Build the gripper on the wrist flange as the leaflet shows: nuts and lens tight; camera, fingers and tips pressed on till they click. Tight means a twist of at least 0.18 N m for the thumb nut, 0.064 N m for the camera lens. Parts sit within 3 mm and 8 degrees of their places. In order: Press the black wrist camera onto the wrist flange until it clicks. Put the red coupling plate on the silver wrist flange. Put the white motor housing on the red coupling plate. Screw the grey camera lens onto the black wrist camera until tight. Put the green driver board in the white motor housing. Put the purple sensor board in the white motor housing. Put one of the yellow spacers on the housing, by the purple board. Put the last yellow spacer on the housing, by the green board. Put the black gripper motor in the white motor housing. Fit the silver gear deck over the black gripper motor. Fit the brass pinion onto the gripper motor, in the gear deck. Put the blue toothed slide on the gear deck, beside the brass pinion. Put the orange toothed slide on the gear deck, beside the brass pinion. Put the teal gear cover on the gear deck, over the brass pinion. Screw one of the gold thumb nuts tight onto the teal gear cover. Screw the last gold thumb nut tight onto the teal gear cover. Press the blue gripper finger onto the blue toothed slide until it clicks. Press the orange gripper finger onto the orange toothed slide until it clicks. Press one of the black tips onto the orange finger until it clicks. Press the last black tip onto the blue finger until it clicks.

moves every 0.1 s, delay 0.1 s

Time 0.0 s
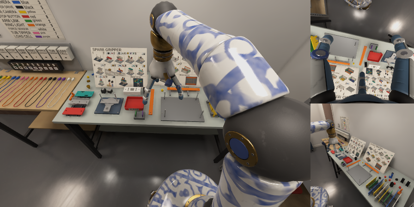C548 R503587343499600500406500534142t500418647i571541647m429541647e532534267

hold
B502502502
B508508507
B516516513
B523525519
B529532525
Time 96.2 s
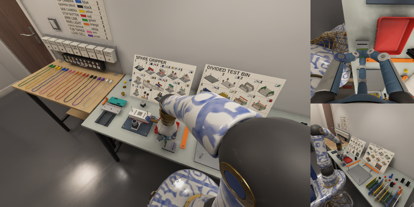C548 R510644322500600500578500563002t500492645i507503644m491506646e527533259

hold
hold
R491493509
R480487520
R472488528500501500500e469511512
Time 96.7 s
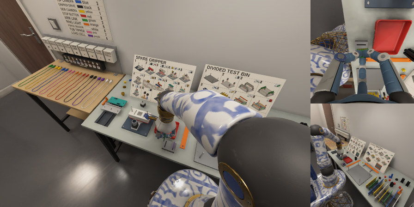C548 R507641325500600500578500563002t500492645i507503644m491506646e526533259

R469491532e463515516
R467495534501501500500
R467498535501502500500
R466500535
R466500535501501500500
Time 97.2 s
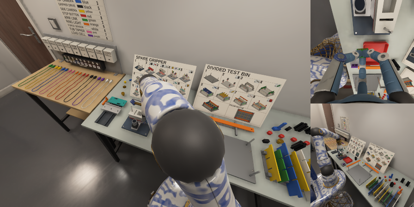C548 R490638343501600500579499561002t500492645i507503644m491506646e508541268

R466500535501501500500
R466500535501502501500
R466500535502502501500
R468501533
R476507526
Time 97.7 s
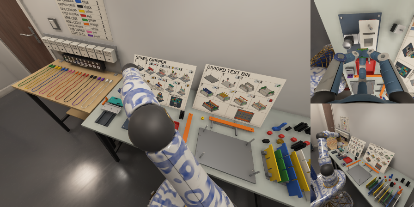C548 R472638362502600500581498559002t500492645i507503644m491506646e495556284

R484512517
R493508508
hold
R500500500
hold
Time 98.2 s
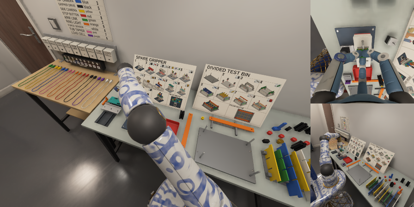C548 R466642368501600501581499559002t500492645i507503644m491506646e492565291

hold
R501499500
hold
hold
R500501501501501499500
R500503502
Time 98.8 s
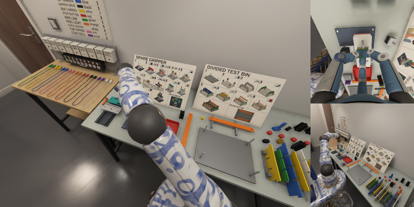C548 R466642368501600501581498559002t500492645i507503644m491506646e492565291

R500504501t500506497i492499497
R500504500
R500504500
R500505500
hold
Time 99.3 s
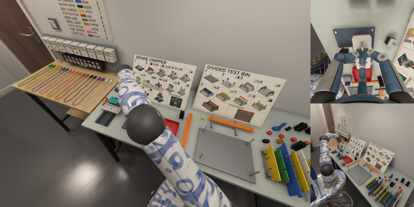C548 R466644369502600502581497558002t500492645i507503644m491506646e492566291

hold
R500502500
hold
R500501500
R500498500
R500495500
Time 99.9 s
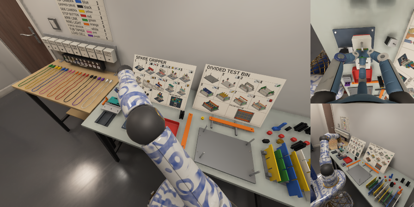C548 R466644369502600502581497558002t500492645i507503644m491506646e491566292

R501493500
R501493500
R500495500
hold
hold
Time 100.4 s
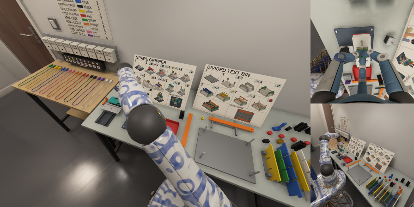C548 R466641369502600502581497558002t500492645i507503644m491506646e492565291

hold
Ri492498496m510492494
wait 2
R500503499501500500500
R500505498502499500500
R500505498
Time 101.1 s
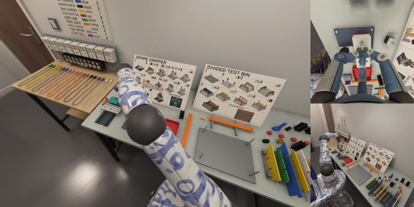C548 R466643368502600503581497559002t500492645i507503644m490506646e492565290

R500504499
R500505500
R500505500
hold
hold
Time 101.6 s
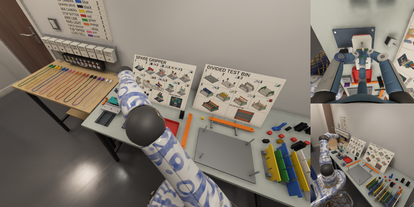C548 R466645368502600504581496559002t500492645i507503644m490506646e491565290

hold
R500507500
R500514500e494506500
R500513500
R500508500
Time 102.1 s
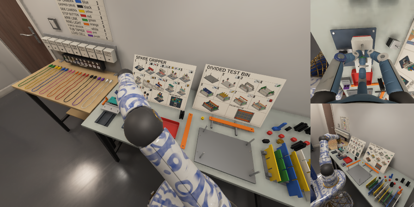C548 R466649368502600504581496559002t500492645i507503644m490506646e490567290

R501504500
hold
hold
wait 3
Rt500503499i496499498m505496497
Rt500501500i499500500m501500500
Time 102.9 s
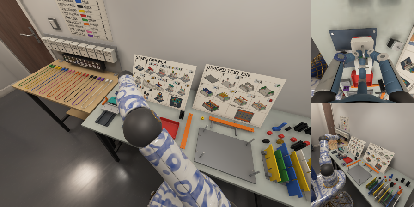C548 R466650368502600504581496559002t500492646i507503644m491506646e490567291

Rt500499500i501501500m499500500
Rt500498500i501501500m499501500
Rt500498500i502502500m498501500
Rt500497500i502502500m497501500
Rt500496500i503503500m496502500
Rt500495500m496502500
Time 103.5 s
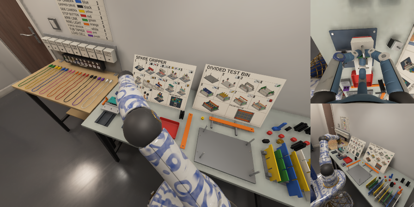C548 R466650368502600504581496559007t500490646i509504645m489507646e490567291

Ri501501500m496502500
Rt500497500
R500498500m498501501
R500494500t500496502i503502502m499500501
R500488500t500500501i500501500m502498499
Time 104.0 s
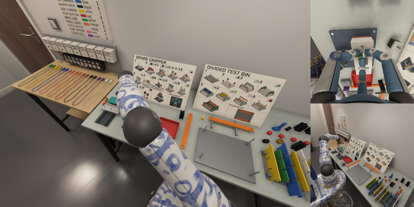C548 R466650368502600504581496559015t500485645i511506645m484510646e490567290

R500483500t500504499i495498498m507496497
R500480500t500501500i501501501m501499500
R500479500t500498501i504502502
R500483499
hold
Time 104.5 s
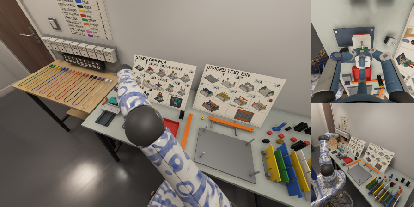C548 R466641368502600504581496559014t500485646i512507646m487508646e491565290

R500498500
hold
hold
R511495490500498500500t500496500i503502500m497502501
R523490480499495500500
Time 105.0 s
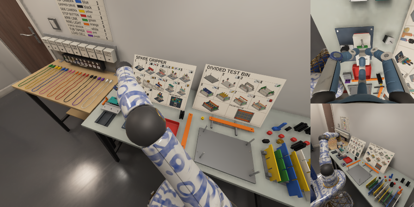C548 R466639368502600504580496559018t500483647i514508647m486508646e492564289

R530489474499490500500m497502500
R531494473499486499500
R530497473499484499500
R528498474498483499500
R528499476498482499500
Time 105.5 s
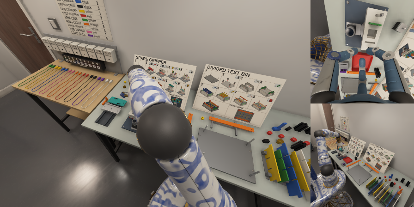C548 R482635354501600504565497576025t500479647i517510647m482510646e501549278

R527500476498482499500e520483483
R527499476498482499500
R527499476499482499500
R528501477499483499500
R527502476498483499500
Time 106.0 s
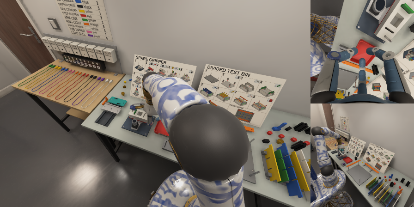C548 R497635341501600502536497593025t500479647i517510647m482510646e514539268

R526504477498483499500
R526507477499483500500
R526510478499483500500
R526513478498483499500
R526519477498483499500
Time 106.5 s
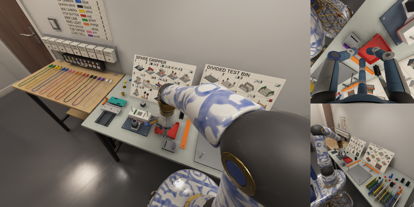C548 R511639328500600501504499600025t500479647i517510647m482510646e528533261

R527524476499485500500
R523525479499491500500
R517524484499496499500
R509515492500498499500
hold
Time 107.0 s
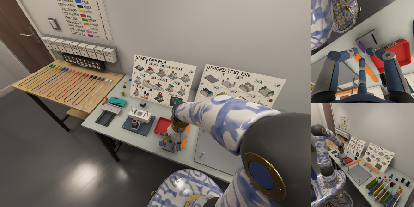C548 R523652317501600500484500599025t500479647i517510647m482510646e533532259

hold
R500500500
hold
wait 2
R500507500500501501500
R500514500
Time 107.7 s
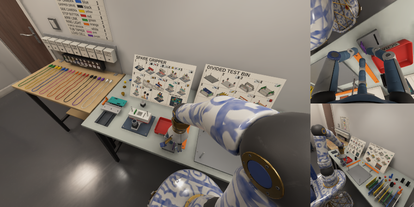C548 R523652317501600500484500599025t500479647i517510647m482510646e533532260

R500515501500501501500
R500511500
R500506500500500500500
hold
hold
